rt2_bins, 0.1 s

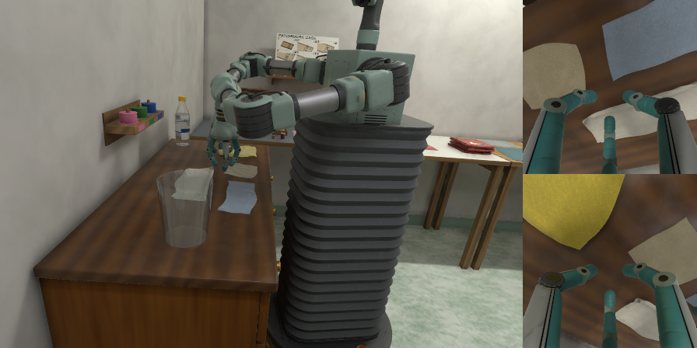R 462 -191 206, 0 0 -100, -7 100 0, 44, tips 0 -30 146, 26 15 146, -26 15 147. L 457 -2 207, 0 0 -100, -7 100 0, 44, tips 0 30 147, 26 -15 146, -26 -15 147. Base. Camera 491 1032 565, -15 -93 -35, -99 13 7

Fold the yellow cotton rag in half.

0 126 119 128 128 128 132 175 128 128 128 128 128 128 128 128 128 123 115 128 128 128 132 175 128 128 128 128 128 128 128 128 128 128 128 128
